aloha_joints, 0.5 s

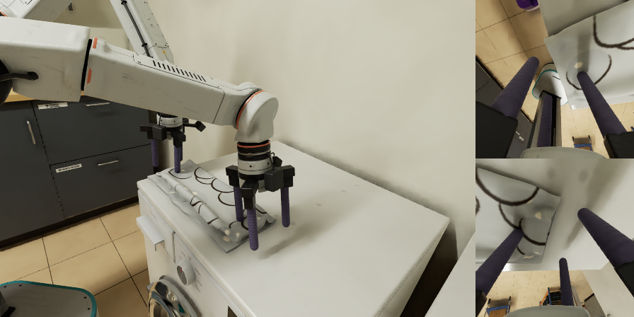R joints 102 -16 28 32 -15 -82 -53, 804 11 36, 17 -16 -97, 93 35 10, 101. L joints 143 20 11 114 -29 -45 84, 531 260 30, -3 3 -100, 66 -75 -4, 74. Torso joints 693. Camera 777 -424 406, -6 90 -44, 99 10 6
[2.496, 0.349, 0.188, 1.996, -0.501, -0.791, 1.470, 0.64, 1.789, -0.273, 0.489, 0.555, -0.264, -1.436, -0.924, 0.87, 0.693]

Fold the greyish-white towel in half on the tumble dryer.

[2.492, 0.344, 0.186, 2.006, -0.501, -0.787, 1.472, 0.70, 1.798, -0.254, 0.495, 0.584, -0.268, -1.413, -0.953, 0.94, 0.692]
